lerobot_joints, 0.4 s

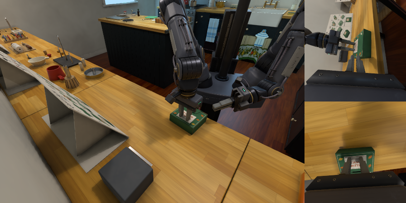R joints 2 32 13 92 -27 66 51, 480 -181 933, -6 3 -100, -47 -88 0, 24. L joints -35 38 -24 130 -55 -57 -64, 420 -61 960, 42 -86 -30, -33 16 -93, 6. Torso joints 479. Base. Camera 951 -159 1374, -74 -26 -62, -31 95 -3
{"right_j1.pos": 2.0, "right_j2.pos": 32.1, "right_j3.pos": 13.0, "right_j4.pos": 92.3, "right_j5.pos": -26.5, "right_j6.pos": 65.5, "right_j7.pos": 51.0, "right_grip.pos": 22, "left_j1.pos": -34.8, "left_j2.pos": 38.2, "left_j3.pos": -23.9, "left_j4.pos": 130.3, "left_j5.pos": -55.2, "left_j6.pos": -56.9, "left_j7.pos": -63.8, "left_grip.pos": 6, "t1.pos": 479.5, "forward.pos": 0.0, "left.pos": 0.0, "turn_left.pos": 0.0}

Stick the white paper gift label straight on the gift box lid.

{"right_j1.pos": -0.8, "right_j2.pos": 28.2, "right_j3.pos": 12.3, "right_j4.pos": 98.5, "right_j5.pos": -29.1, "right_j6.pos": 61.9, "right_j7.pos": 55.5, "right_grip.pos": 22, "left_j1.pos": -31.3, "left_j2.pos": 31.0, "left_j3.pos": -26.5, "left_j4.pos": 130.3, "left_j5.pos": -66.1, "left_j6.pos": -55.0, "left_j7.pos": -57.2, "left_grip.pos": 48, "t1.pos": 479.2, "forward.pos": 0.0, "left.pos": 0.0, "turn_left.pos": 0.0}
